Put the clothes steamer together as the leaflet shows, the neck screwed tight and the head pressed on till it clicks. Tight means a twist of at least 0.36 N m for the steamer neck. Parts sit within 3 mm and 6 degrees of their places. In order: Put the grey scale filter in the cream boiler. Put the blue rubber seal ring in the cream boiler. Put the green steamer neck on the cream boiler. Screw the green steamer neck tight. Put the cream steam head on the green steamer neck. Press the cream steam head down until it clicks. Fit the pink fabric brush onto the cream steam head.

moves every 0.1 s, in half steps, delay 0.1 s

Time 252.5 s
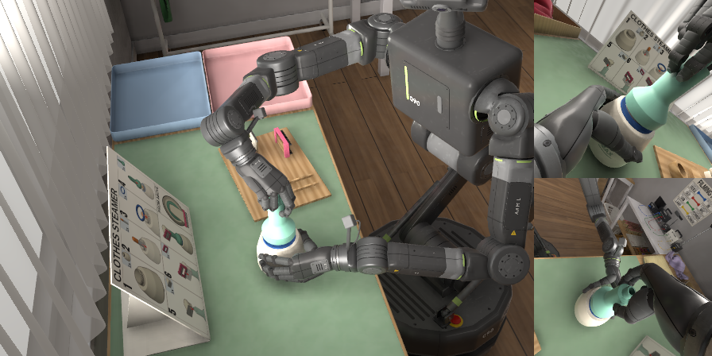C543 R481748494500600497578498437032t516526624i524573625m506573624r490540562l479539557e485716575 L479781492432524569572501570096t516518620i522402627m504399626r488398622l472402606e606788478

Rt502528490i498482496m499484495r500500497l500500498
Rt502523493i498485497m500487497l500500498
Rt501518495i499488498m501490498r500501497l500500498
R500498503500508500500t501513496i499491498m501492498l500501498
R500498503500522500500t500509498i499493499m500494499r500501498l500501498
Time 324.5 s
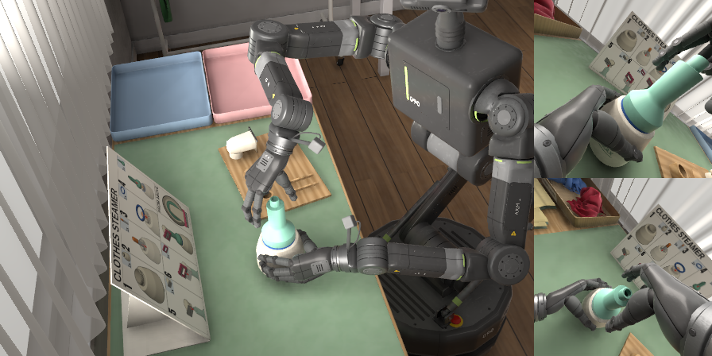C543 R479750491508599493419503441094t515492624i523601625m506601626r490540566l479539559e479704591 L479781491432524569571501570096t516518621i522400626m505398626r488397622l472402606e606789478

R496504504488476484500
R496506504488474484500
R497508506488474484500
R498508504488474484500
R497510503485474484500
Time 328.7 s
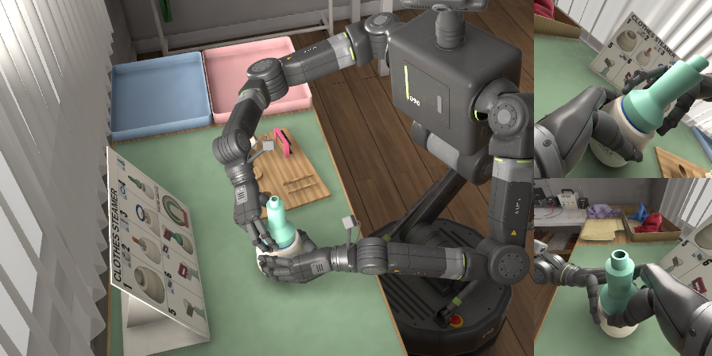C543 R479768492551584484470500404075t515503625i523592626m506594626r490540565l479539559e476737599 L479781491431524569571501570096t516518621i522400626m505399626r488397622l472402606e606788478

Rt500502500i500501500m500498500r500500501
Rt501520500i500492501m500490499r500500498l501501498
Rt502537497i499484501m500483498r500500497
Rt503542493i499480499m500478496l501500497
Ri499480498r500500497l500500497
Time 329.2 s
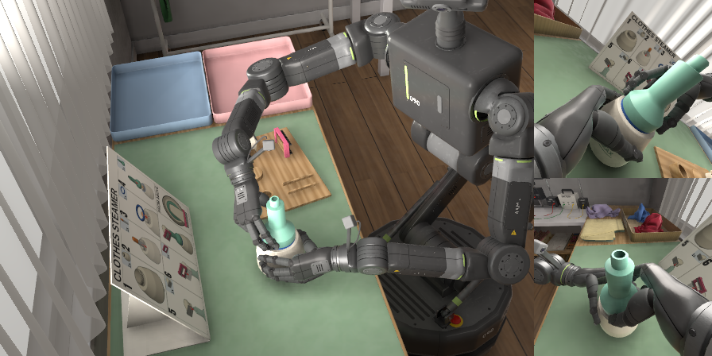C543 R479768492551584484470500404070t515505625i524589626m506590625r490540564l479540558e476737599 L479781491431524569571501570096t516518621i522400626m505399626r488397622l472402606e606788478

Rr500500497
Rt503539493l500500498
R501496501500500500500t502537494i498482499m499481497r500500497l501501498
Rt502533496i498484500m499483498l501501498
Rt502526498i499488500m499487499r499500497l500501498
R501498501500504500500t502523498i499489500m500488499r499501497l500500498
R501498501500508500500l500500498
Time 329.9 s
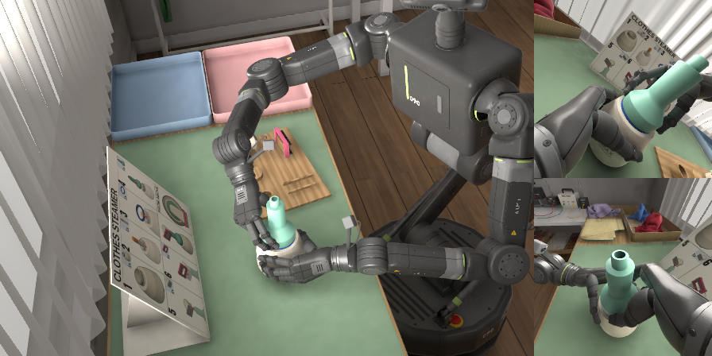C543 R479768492551584484471500404070t515505625i523589626m506589625r490540559l479541553e476737599 L479781491431524569571501570096t516518621i522400626m505399626r488397622l472402606e606788478

R500498503500510500500t502522499i499490500l500501498e494490511
R500498503500510500500t503521499m500489499r500501499
R500498503500512500500t504520499i499491500r500502499
R500498503500512500500t505519500m499489499
R500498503500512500500t506518500i499492500m499490499
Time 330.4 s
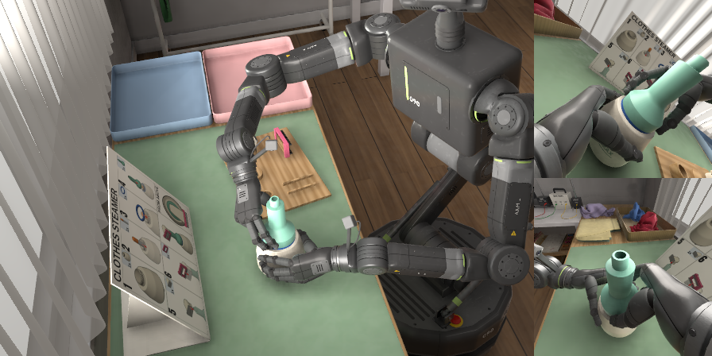C543 R479768492550585481464500407070t512505625i524589626m507590625r490542556l478542551e475735602 L479781491432524569571501570096t516518621i522400626m505399626r488397622l472402606e606789478

R500498503499512499500t507516500i498493500
R501498504499514499500t508517500m499491499
R503498503499514501500t509517500
R503498503499512501500t510516500i498492500
R503498503500512500500
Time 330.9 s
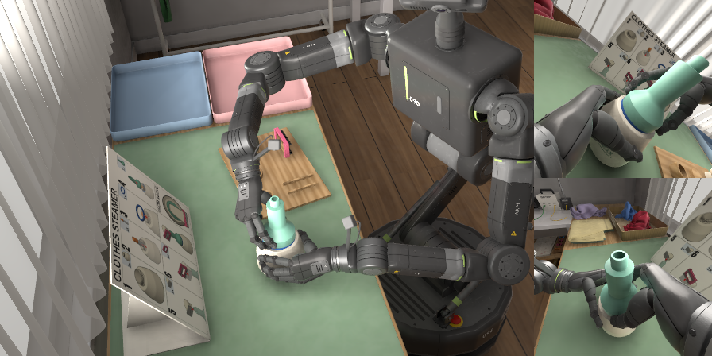C543 R479768492548584477456501410071t511505624i525590626m507590625r490543556l478542551e475734604 L479781491432524569571501570096t516518621i522400626m505399626r488397622l472402606e606788478

R501498501499510499500t512515500i497492500
Rt512514500m499492499
Rt513514500i497493500
Rt513513500m499493499
Rt513512501
Rt506506501i499497500m500497500
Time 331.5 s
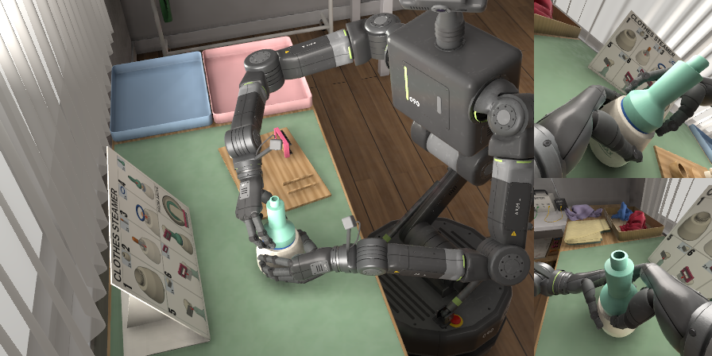C543 R479768492548584475453500412072t512504624i524590626m506589625r490543556l478542551e474734605 L479781491432524569572501570096t516518621i522400626m505399626r488397622l472402606e606788477

Rt499500500i501500500m501500500
Rt499500500i500501500m500501500
Rt499499500i500502500m500502500
Rt500499500i499502500m500502500
Rt501498500i500503500m500503500
Rt502492500i500507500m500507500r500500503l500499503
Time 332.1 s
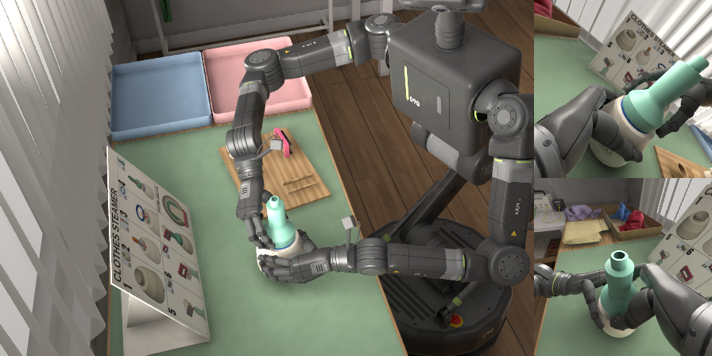C543 R479768492547584474452500412076t510502624i524593625m506592625r490543556l478542551e474734606 L479781491432524569572501570096t516518621i522400626m505399626r488397622l472402606e606788477

Rt503493500i500505500r500499504
Rt503495500r500498507l501498506
Ri499500500
Rt502500500r500501503l500500503
Rr500500502l500500502
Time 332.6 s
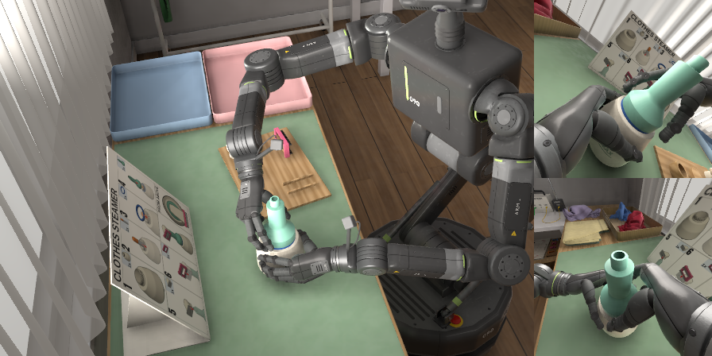C543 R479768492547584474451500413090t514494624i524599625m506599625r490541563l479539557e474734606 L479781491432524569572501570096t516518621i522400626m505399626r488397622l472402606e606788477

Rr500500502l500500502
Rr500499503
R500494503r500499501
R497490503r500499501
R494482506
R488478508
R484474512
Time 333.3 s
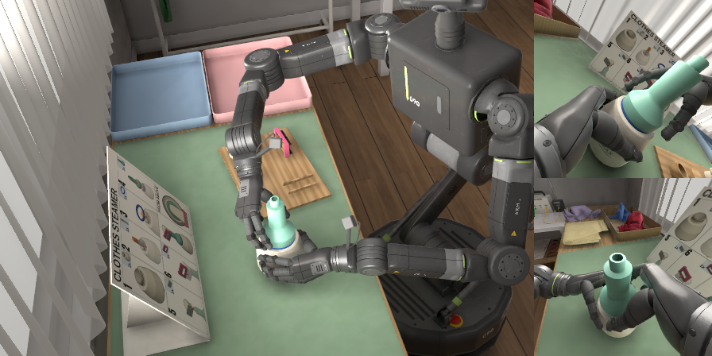C543 R478767492547584474451500413090t515495624i524599625m506599625r490540566l479539559e474733606 L479781491432524569572501570096t516518621i522400626m505399626r488397622l472402606e606788477

R481472518
R477472528
R471474536501500501500
R471474545501496504500
R471476550501492507500e498486535
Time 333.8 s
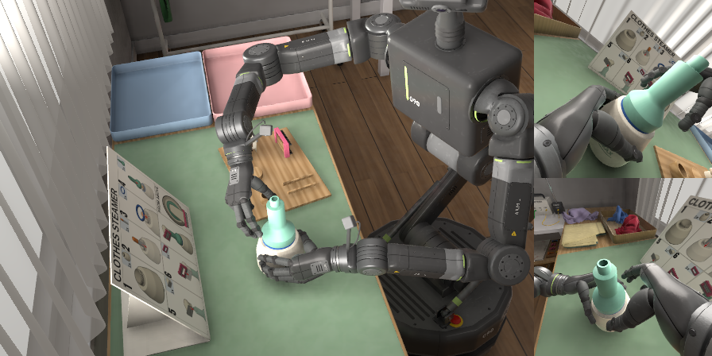C543 R472761498547584474451500413090t515495624i524599625m506599625r490540566l479539559e473731610 L479781491432524569572501570096t516518621i522400626m505399626r488397622l472402606e606788477

R473478559501490510500
R476480564501488513500
R479482570501486513500
R478486573501486513500 Lt499486503m499509501
R480488574501484513500
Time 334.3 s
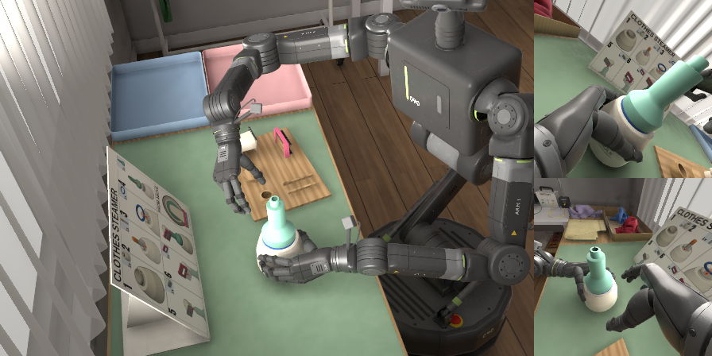C543 R465756513541589479459497409090t515495624i524599625m506599625r490540566l479539559e473729621 L479781491432524569572501570096t516518621i522400626m505399626r488397622l472402606e606788477

R480488577501484516500e506492552
R481490579502482517500e509490555
R484490582502482517500e511490558
R487494585502482517500
R489496587502482517500
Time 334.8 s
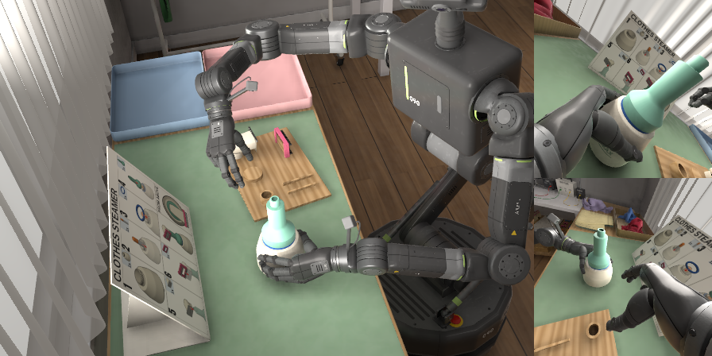C543 R460754533531594485474493404090t515495624i524599625m506599625r490540566l479539559e475727635 L479781491432524569572501570096t516518621i522400626m505399627r488397622l472402606e606788477

R492502588501482516500
R494504589501482516500
R495506588502482517500
R494504583502482517500
R494506580502482517500
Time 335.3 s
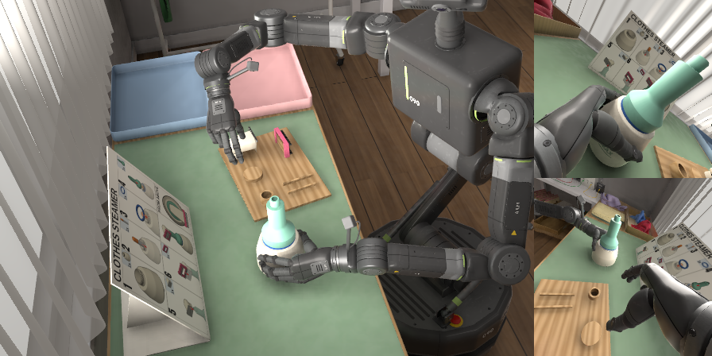C543 R457755555518598490490491401090t515495624i524599625m506599625r490540566l479539559e480727652 L479781491432525569572501570096t516518621i522400626m505399627r488397622l472402606e606788477

R497510578502482517500
R498512576502482517500
R498512576502484514500
R497514572502484514500
R500520566502484514500
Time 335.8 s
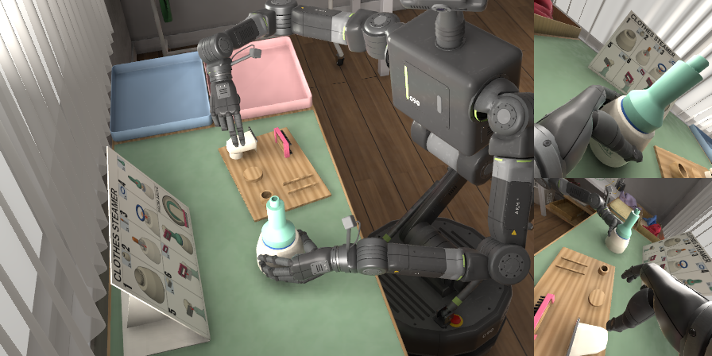C543 R455758576505600493507492401090t515495624i524599625m506599625r490540566l479539559e488727665 L479781491432525569572501570096t516518621i522400626m505399627r488397622l472402606e606788477

R503526558502486514500
R503528552502486514500
R503530541501488513500
R502532531501488510500
R501532521501492507500
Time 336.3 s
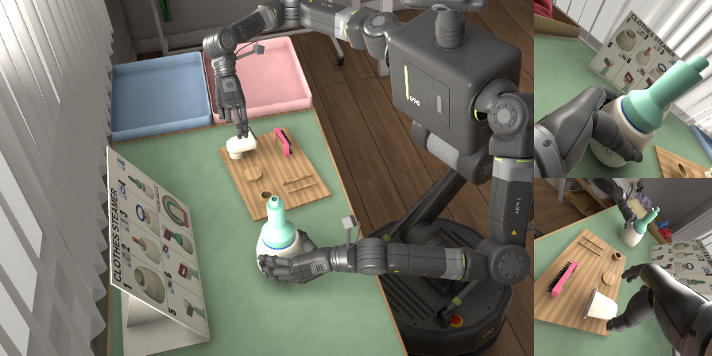C543 R455764590494600494519495402090t515495624i524599625m506599625r490540566l479539559e496725674 L479781491432525569572501570096t516518621i522400626m505399627r488397622l472402606e606788477

R501530513501494504500
R501524507500498503500
R501518501
R503510500
hold
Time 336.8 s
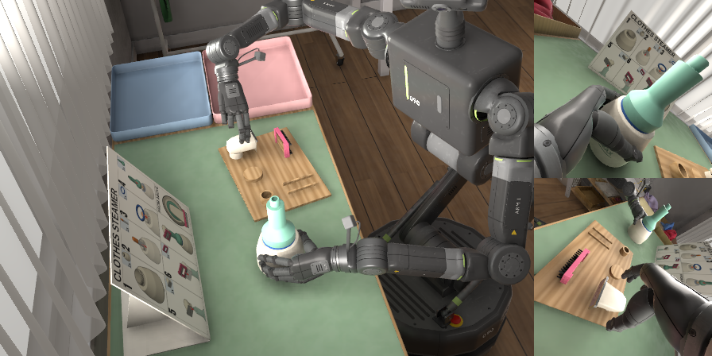C543 R455772594490599494525497403090t515495624i524599625m506599625r490540566l479539559e498726676 L479781491432525569572501570096t516518621i522400626m505399627r488397622l472402606e606788477

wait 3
R501498499
hold
hold
R500502497t500506500i500495500m500495500
R502506496
R503512497t500506500i500496500m500495500
R504516499t500501500m500499500
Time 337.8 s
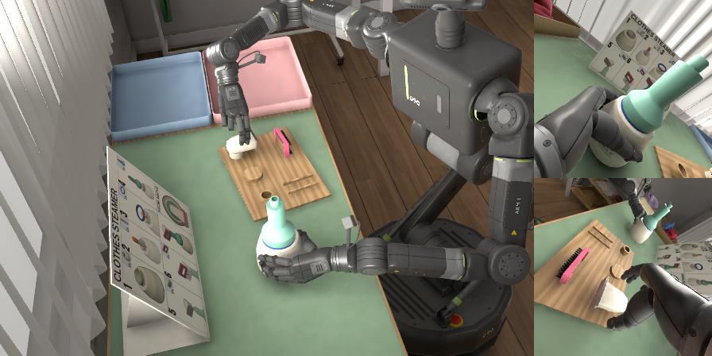C543 R455774593490599494525497403084t515498624i523596626m506596625r490540566l479539559e497726676 L479781491432525569572501570096t516518621i522400626m505399627r488397622l472402606e606788477

R503520497t500511501i500495501m500495500r500500499
R503522497t500502500i500499500m500498500r500501500
R501522499t500506500i500498500m500497500
R501520499t500496499m500500499r500500501
R501514499t500497500m500500499
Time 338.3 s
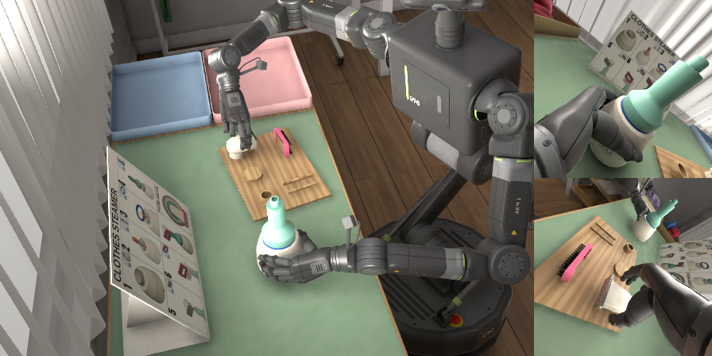C543 R455780593490599494525497403071t515506625i523591626m506591625r490541566l479539559e497727676 L479781491432525569572501570096t516518621i522400626m505399627r488397622l472402606e606788477

R503510497m500501500
Rm500500501
hold
hold
R503498503t500505500i500496500m500495500
R501498504t500511500i500491500m500489500
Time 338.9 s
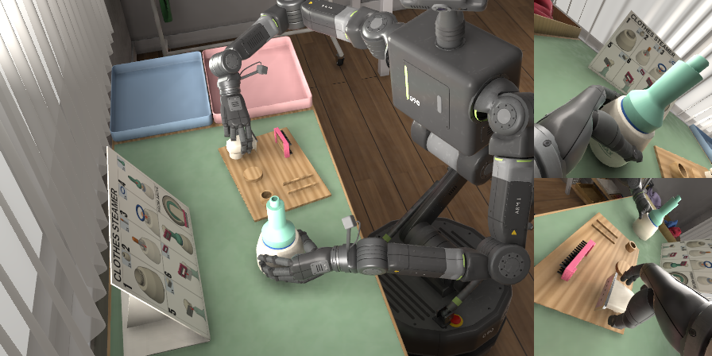C543 R455782593490599494525497403073t515503625i523591626m506591625r490540567l479539559e497728675 L479781491432525569572501570096t516518621i522400626m505399627r488397622l472402606e606788477

R501498504i500490500
Rt500503500i500499500m500499500r500500499
Ri500500499m500498500
Rt500499500i500499500
Rt500505500i500495500m500495500r500500499
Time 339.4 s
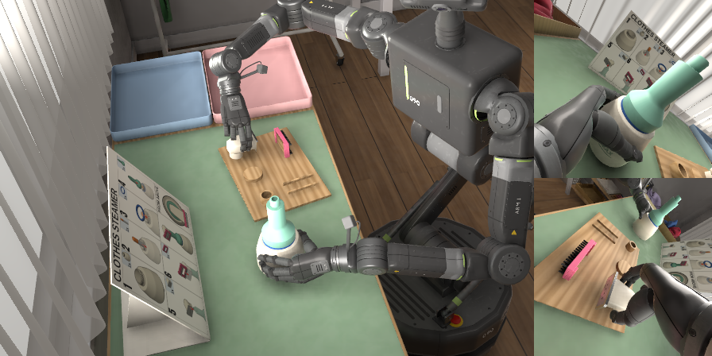C543 R455782593490599494525497403057t515511625i523584626m506582626r490540566l479539559e497728676 L479781491432525569572501570096t516518621i522400626m505399627r488397622l472402606e606788477

Rt500510499i500494500m500495499r500500497l500500497
Rt501511499i500495500m500495499l501500497
Rt500499500i501500500m500501500r500500501l500500501
Rl500500502
hold
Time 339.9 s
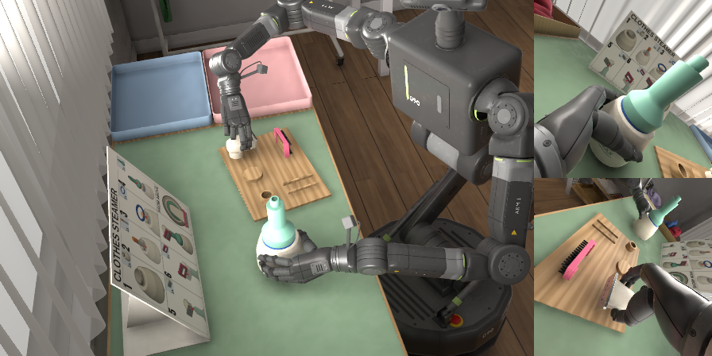C543 R455782593490599494525497403050t515515624i524580626m506579625r490540564l479539557e497728676 L479781491432525569572501570096t516518621i522400626m505399627r488397622l472402606e606788477

Ri500499500l500500501
hold
Ri499499500
R501494499501500499500t500501500
R501488499503500494500i499499499e492496491
R500482497506500492500e488498487
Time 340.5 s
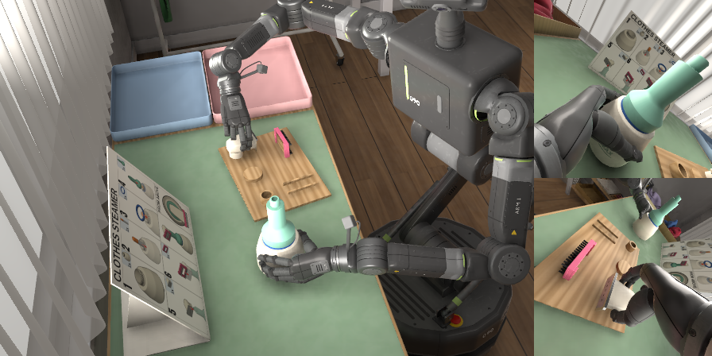C543 R455782593490599494525497403052t515513625i524580626m506580625r490540566l478539559e497728676 L479781491432525569572501570096t516518621i522400626m505399627r488397622l472402606e606788477

R497478497507500490500e485500484
R497478497506500492500i500501501e486502486
R499476499504500493500e490500490
R499476499e492498491
R499480499
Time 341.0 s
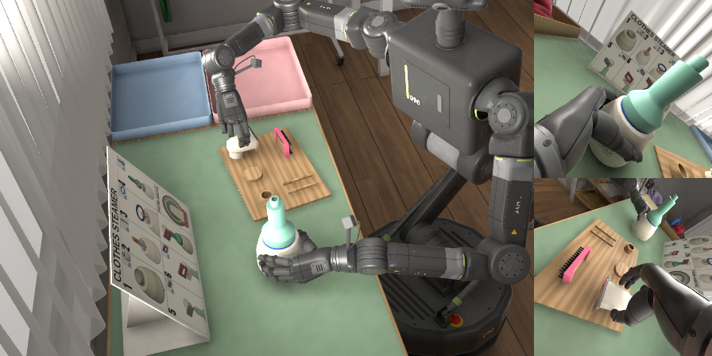C543 R455778593497600499524500403051t515514625i523580626m506580625r490540566l478539559e494727672 L479781491432525569572501570096t516518621i522400626m505399627r488397622l472402606e606787477

R501486499
hold
hold
hold
R501498499499500501500t500494500i501505500m500505500
R503500500498500504500t500491500i501509500m500509500
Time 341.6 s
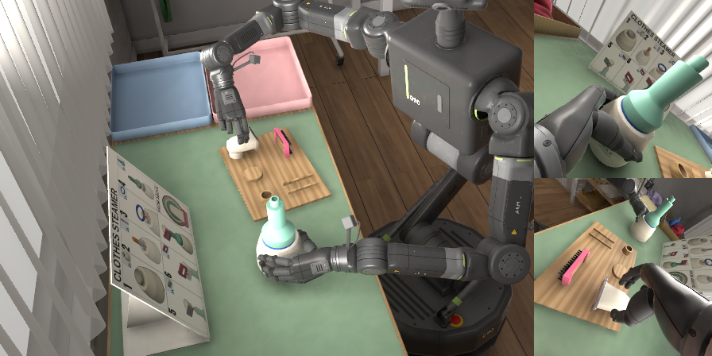C543 R454775593498600499524500403051t515514625i523580626m506580625r490540566l478539559e494727672 L479781491432525569572501570096t516518621i522400626m505399627r488397622l472402606e606787477

R504504502497498506500
R503508503497498506500m500504500
R504510502496498507500
R506510500496500507500
R507510502496500507500
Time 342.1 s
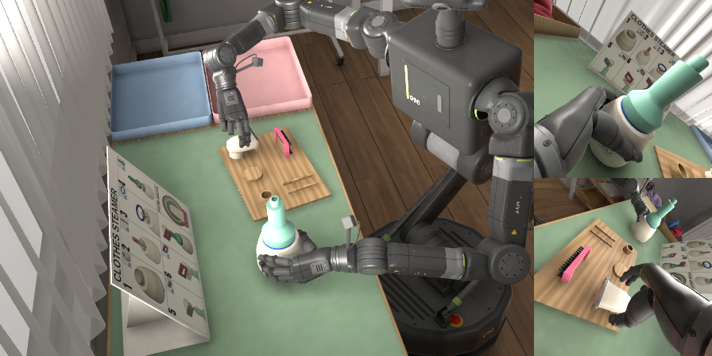C543 R455777593493600496526498403069t515505625i524589626m506589626r490540566l478539559e495727674 L479781491432525569572501570096t516518621i522400626m505399627r488397622l472402606e606787477

R506512503496498507500
R504514502497498506500
R506514500497498506500
R504512502
R504510502497500503500
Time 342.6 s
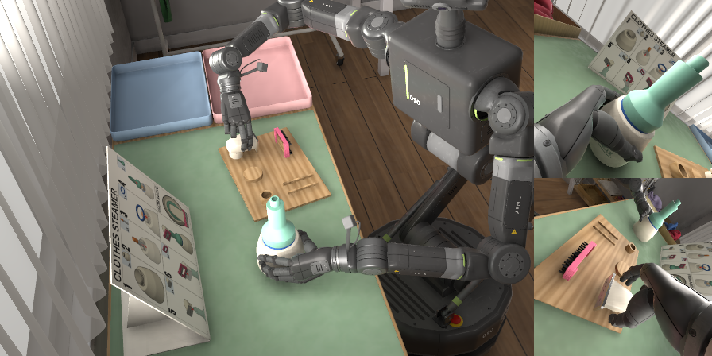C543 R455781593488599493527497404069t515505625i524589626m506589626r490540566l478539559e497726676 L479781491432525569572501570096t516518621i522400626m505399627r488397622l472402606e606787477

R504510502
R506508500
R504504499
R501502499
hold
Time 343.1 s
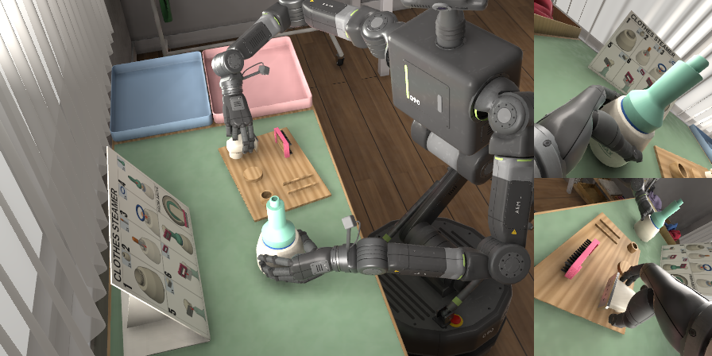C543 R456783594487599492527496404069t515505625i524589626m506589626r490540566l478539559e498726677 L479781491432525569572501570096t516518621i522400626m505399627r488397622l472402606e606787477

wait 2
Rt500505500i499497500m500494500
Rt500511500i499491500m500489500
Rt500511500i500490500m500489500
Rt500504500i500492500m500495500
Rt500498500m500501500
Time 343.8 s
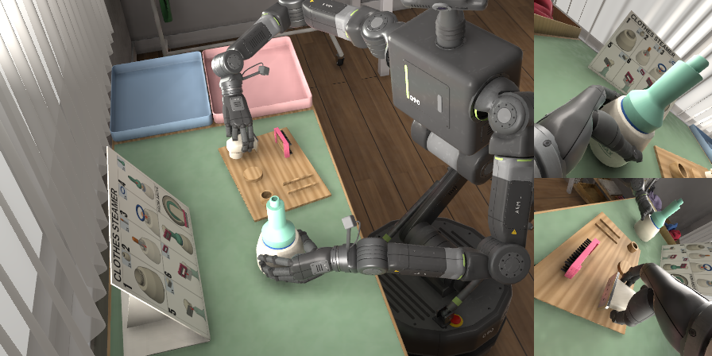C543 R456784594487599492527496404052t515514625i523581626m506580626r490540566l478539559e498727677 L479781491432525569572501570096t516518621i522400626m505399627r488397622l472402606e606787477

Rt500503499i500499499m500497499
Rt501511499i500497499m500494499r500500498l501500498
Rt501515498i499494499m500492498r500500497
Rl501500497
Rt501514498i499491499m500491498r500500497
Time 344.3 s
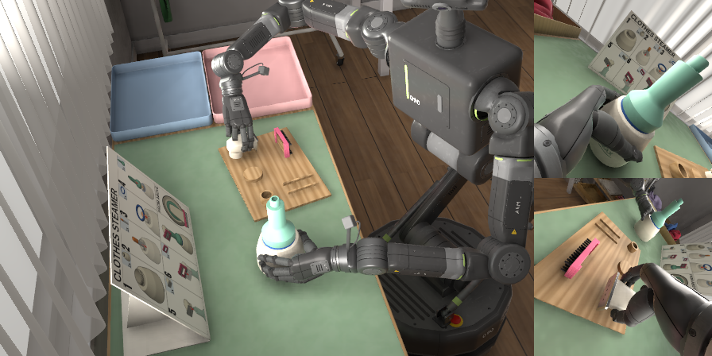C543 R456784594487599492527496404050t515514624i524579625m506579625r490540565l479539558e498727677 L479781491432525569572501570096t516518621i522400626m505399627r488397622l472402606e606787477

Rr500500497l501500498
Rr500500497l500500498
Ri500492499r500500497l500500498
hold
Rr500501497l500501498
hold
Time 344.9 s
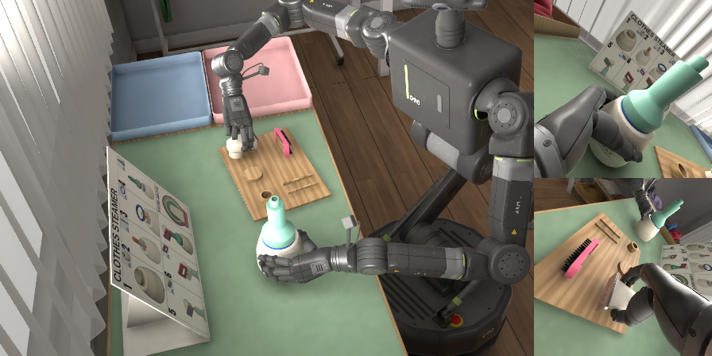C543 R456784593487599492527496404048t515515624i524578625m507578625r491540559l479540554e498727677 L479781491432525569572501570096t516518621i522400626m505399627r488397622l472402606e606787477

hold
Rr499501499l500501498
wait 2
R499496499503500494500r500501499
R497492497504500490500
R494490497507500487500
R494490497507500487500
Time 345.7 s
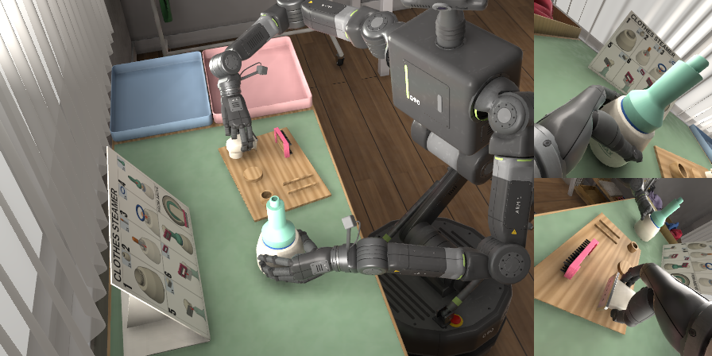C543 R455783593491599494527496404048t515515624i524578625m507578625r490542556l478541551e497727675 L479781491432525569572501570096t516518620i522400626m505399627r488397622l472402606e606787477

R496488498504500490500
R499486499503500494500
R500480500
R501478499
R501474499
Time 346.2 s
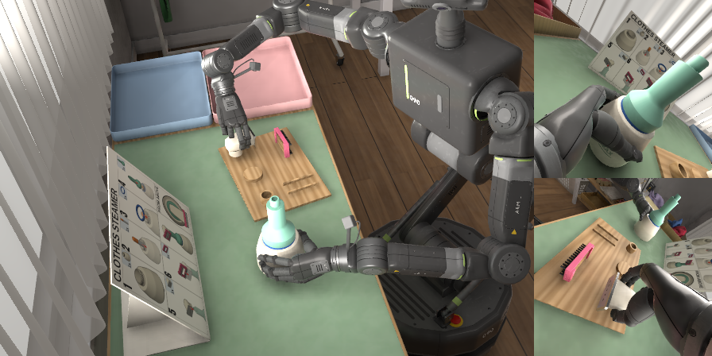C543 R454781593498600497527498404048t515515624i524578625m507578625r490542556l478541551e494728672 L479781491432525569572501570096t516518620i522400626m505399627r488397622l472402606e606787477

R501476499
R503484500
hold
hold
hold
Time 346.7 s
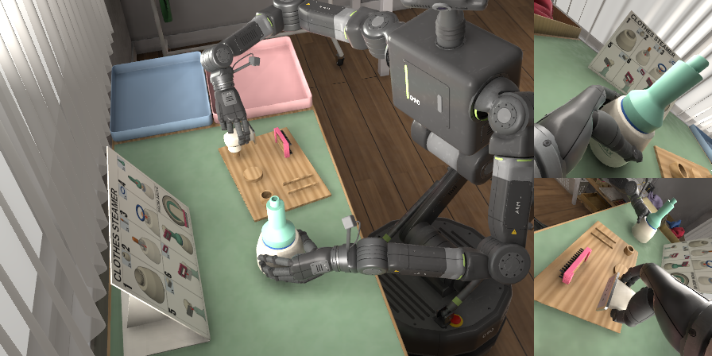C543 R455777593498600497527498404048t515515624i524578625m507578625r490542556l478541551e494728672 L479781491432525569572501570096t516518620i522400626m505399627r488397622l472402606e606787477

R503490497500502500500
R503480497500504500500
R503466494500506500500
R503456492500508500500
R503446483500508500500
R506442475500508500500
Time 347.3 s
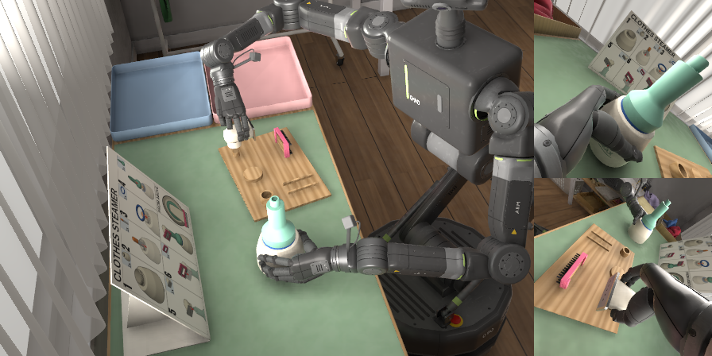C543 R455773592498600498523498403048t515515624i524578625m507578625r490542556l478541551e494727672 L479781491432525569572501570096t516518620i522400626m505399627r488397622l472402606e606787477

R512436464500508500500
R515432455500508500500e482486481
R518430444500510500500
R521430435500510500500
R523430426500510500500
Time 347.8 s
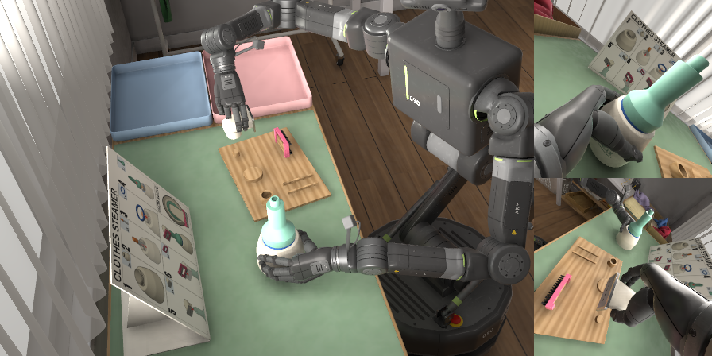C543 R457757584498600498516498401048t515515624i524578625m507578625r490542556l478541551e490724668 L479781491432525569572501570096t516518620i522400626m505399627r488397622l472402606e606788477

R525432419500510500500
R526434414500510500500
R529436412500510500500
R532442406500510500500
R533448402500510500500e468468417
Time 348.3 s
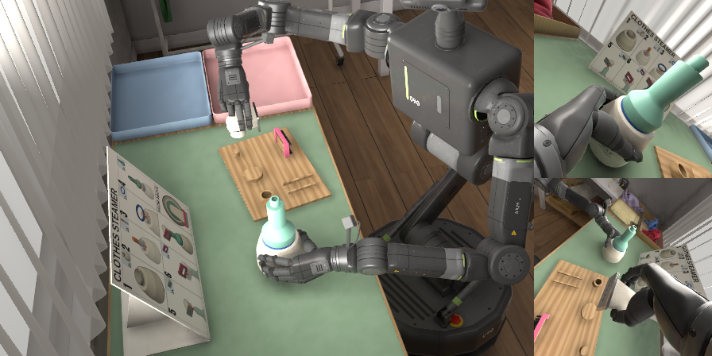C543 R463739561498600498506498400048t515515624i524578625m507578625r490542556l478541551e481721653 L479781491432525569572501570096t516518620i522400626m505399627r488397622l472402606e606788477

R535452398500510500500e472464413
R536454396499510501500e478462410
R536460396500510500500
R533462402500512500500
R533468402500512500500
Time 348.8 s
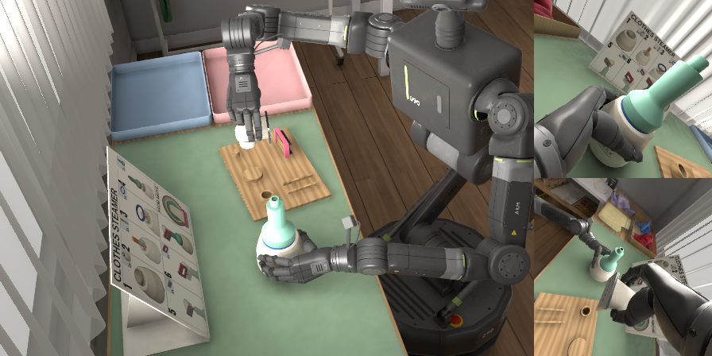C543 R472728535498600499497499400048t515515624i524578625m507578625r490542556l478541551e474712630 L479781491432525569572501570096t516518620i522400626m505399627r488397622l472402606e606788478

R533472405499510501500
R535478406499510501500
R533484410499510501500e512472417
R530492416500508500500e516472424
R526498420500508500500e519478427
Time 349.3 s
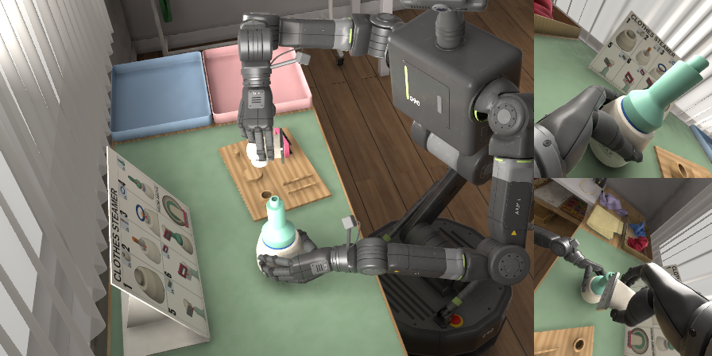C543 R480722511498600500488500401048t515515624i524578625m507578625r490542556l478541551e475705607 L479781491432524569572501570096t516518620i522400626m505399627r488397622l472402606e606788478

R523504431499508501500e517490434
R518510441499510501500
R515520455499508501500
R511524468499508501500
R508524482500506500500
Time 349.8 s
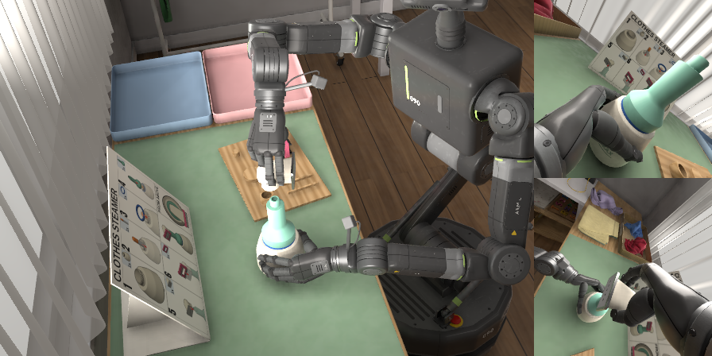C543 R485724493498600500480500402048t515515624i524578625m507578625r490542556l478541551e479702592 L479781491432524569572501570096t516518620i522400626m505399627r488397622l472402606e606788478

R503520494499506499500
R501512499
hold
hold
hold
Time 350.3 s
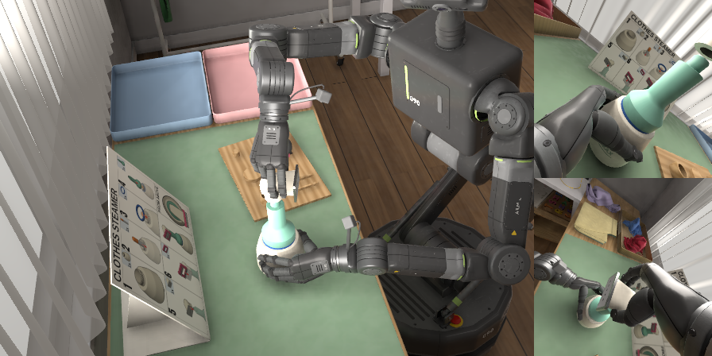C543 R486729490498600500477499403048t515515624i524578625m507578625r490542556l478541551e479704590 L479781491432524569572501570096t516518620i522400626m505399627r488397622l472402606e606788478

hold
R501496504
R500496506
hold
hold
R500498503
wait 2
R503500503501500501500
R503502503
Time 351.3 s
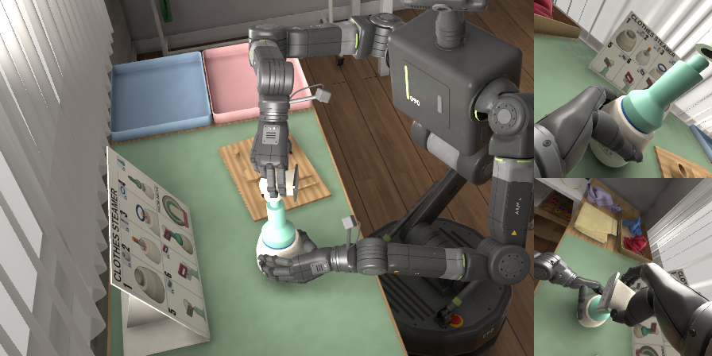C543 R486729491498600500477499403048t515515624i524578625m507578625r490542556l478541551e479704590 L479781491432524569572501570096t516518620i522400626m505399627r488397622l472402606e606788478

R504504502503500503500
R503504500
R501504501t500515498i499493499r500501500
R500504503
R500504503
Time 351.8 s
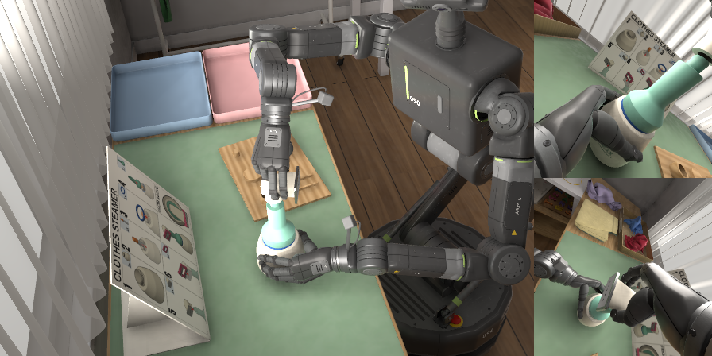C543 R486730491497600501477501403048t515515624i524578625m507578625r490542556l478541551e479704589 L479781491432524569572501570096t516518620i522400626m505399627r488397622l472402606e606788478

R501504501
R501506501
R501508501
R500506503
R501506504
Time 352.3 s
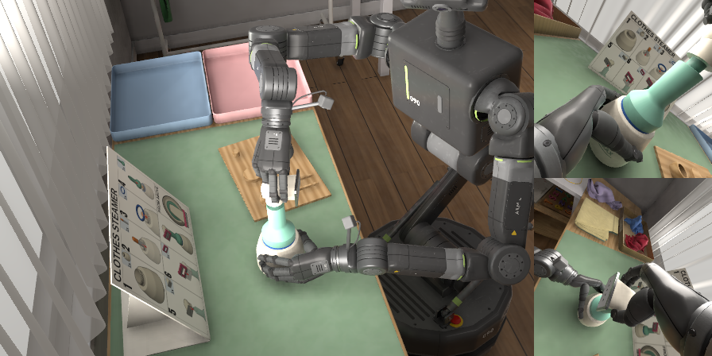C543 R486732490497600501477501403048t515515624i524577625m507578625r490543556l478541551e479705590 L479781491432524569572501570096t516518620i522400626m505399627r488397622l472402606e606788478

R500508503
R500508503
hold
hold
hold
